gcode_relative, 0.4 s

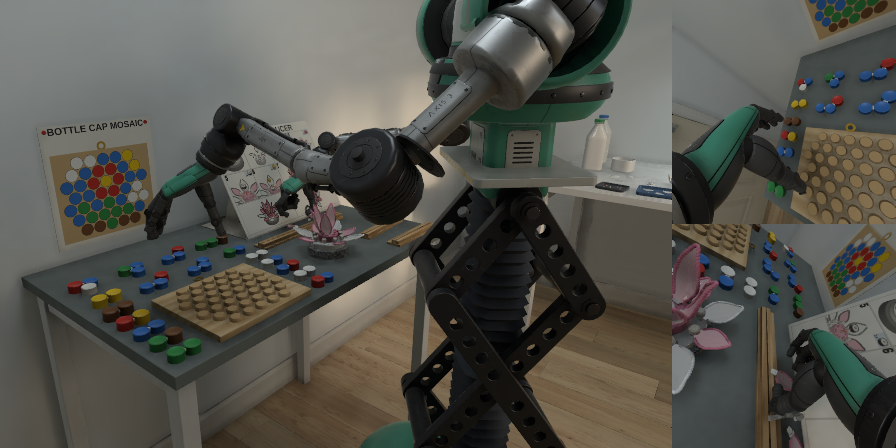R 386 -433 46, 1 -1 -100, 90 43 0, 31, tips 16 14 110, 16 77 108, 7 44 74, -10 40 66, -21 39 60. L 549 14 166, 0 0 -100, -100 0 0, 96, tips 15 12 123, 21 -106 124, 4 -106 125, -13 -107 122, -28 -104 102. Base. Camera 279 882 476, 0 -95 -32, -100 0 1

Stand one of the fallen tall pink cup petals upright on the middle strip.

T1 G91 G1 X0.3 Y0.0 Z-0.5 A0.0 B0.0 C0.0 S10.2
T1 M100 (thumb) 1.2 12.3 0.0
T1 M100 (index) 0.5 -9.5 0.4
